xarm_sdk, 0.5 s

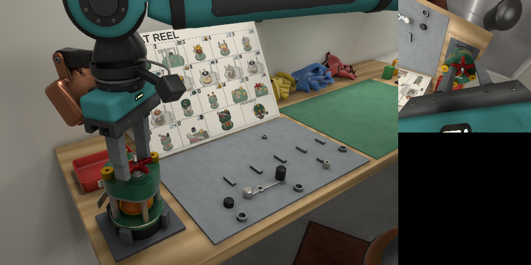R 785 341 152, 0 0 -100, 9 100 0, 46. Camera 578 667 409, 26 -83 -49, -96 -29 -2
arm.set_servo_cartesian([784.7, 340.5, 152.1, -180.0, 0.1, 174.6])
arm.set_gripper_position(353)

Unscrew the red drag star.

arm.set_servo_cartesian([779.7, 338.1, 152.1, -180.0, 0.0, 245.2])
arm.set_gripper_position(307)
